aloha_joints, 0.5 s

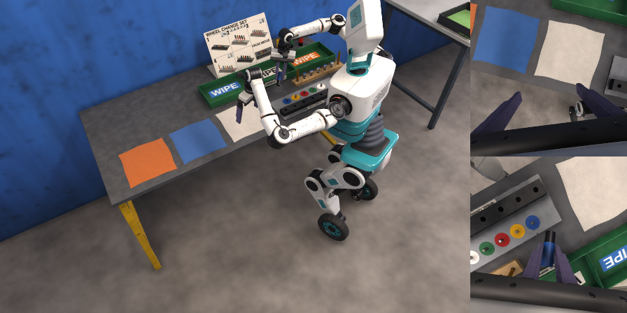R joints 111 8 -95 74 -71 87 -54, 495 30 956, 7 11 -99, 86 50 11, 24. L joints 120 76 -88 105 -80 108 -149, 414 410 1019, 21 0 -98, 0 -100 0, 128. Torso joints 252. Base. Camera -493 1416 2264, 47 -46 -76, -76 -64 -8
[2.103, 1.325, -1.538, 1.828, -1.399, 1.885, -2.608, 1.00, 1.936, 0.138, -1.655, 1.298, -1.232, 1.513, -0.947, 0.19, 0.252, 0.000, 0.000, 0.000]

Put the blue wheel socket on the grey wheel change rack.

[2.102, 1.326, -1.538, 1.830, -1.399, 1.884, -2.608, 1.00, 1.996, 0.115, -1.680, 1.444, -1.331, 1.518, -1.082, 0.00, 0.253, 0.000, 0.000, 0.000]
